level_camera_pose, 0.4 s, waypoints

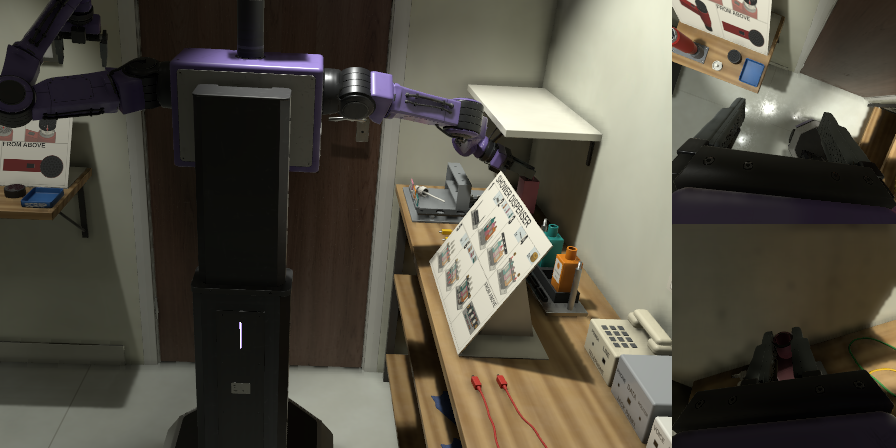R 616 677 1941, 92 37 -14, -15 0 -99, 22. L -631 378 1788, -15 90 41, 98 7 21, 94. Base. Camera 828, 2 41 91, 100 -5 0
R654669735592537486485500401022 L342595697485590541598507521094 B500500500

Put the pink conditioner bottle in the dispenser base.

R618663722584530455453499412000
